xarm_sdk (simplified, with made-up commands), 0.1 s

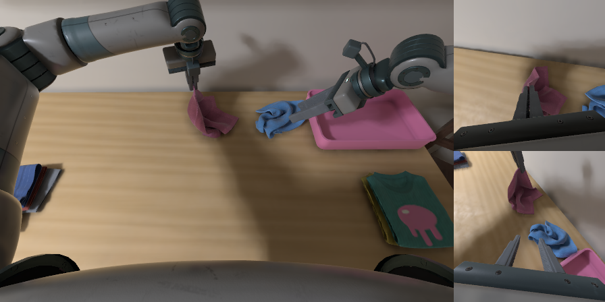R 533 -208 937, 32 48 -81, 81 -58 -2, 50. L 670 113 920, 35 12 -93, 31 -95 0, 3. Base. Head 0 57. Camera 125 -1 1359, 54 0 -84, 0 -100 0
right.set_servo_cartesian([532.5, -208.4, 937.4, -178.4, -35.6, 53.4])
right.set_gripper_position(331)
left.set_servo_cartesian([669.5, 113.0, 920.1, -179.8, -21.5, 18.0])
left.set_gripper_position(20)
base.move(0.0, 0.0, 0.0)
head.move(0.1, 56.9)

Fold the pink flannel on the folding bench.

right.set_servo_cartesian([532.6, -208.3, 937.4, -178.4, -35.6, 53.4])
left.set_servo_cartesian([660.0, 115.3, 941.8, -179.7, -24.6, 21.2])
left.set_gripper_position(9)
base.move(-0.2, -0.1, 0.0)
